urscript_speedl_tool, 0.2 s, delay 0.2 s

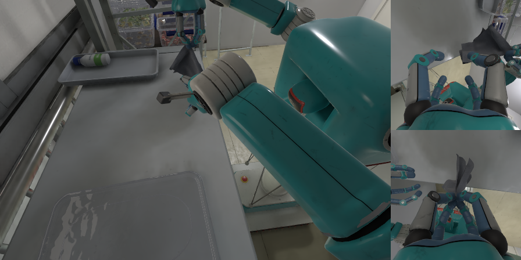R -15 231 505, 6 98 -20, 60 13 79, 3, tips 0 -9 121, 7 0 120, 0 7 120, -4 0 119. L 9 294 363, -12 66 74, -78 -52 34, 60, tips 0 37 124, 37 0 123, 0 -37 123, -37 0 123. Camera 1328, -1 77 64, 100 2 0

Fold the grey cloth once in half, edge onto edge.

speedl(in_tool([0.000, 0.000, 0.000, 0.00, 0.00, 0.00]), a=5) # right
rq_move(255) # right
set_thumb([0.000, 0.000, 0.000]) # right
set_index([0.000, 0.000, 0.000]) # right
set_middle([0.000, 0.000, 0.000]) # right
set_ring([0.000, 0.000, 0.000]) # right
speedl(in_tool([-0.022, -0.005, 0.032, -0.26, 0.06, -0.17]), a=5) # left
rq_move(147) # left
set_thumb([0.000, -0.023, -0.005]) # left
set_index([-0.025, 0.000, -0.005]) # left
set_middle([0.000, 0.028, -0.005]) # left
set_ring([0.028, 0.000, -0.005]) # left
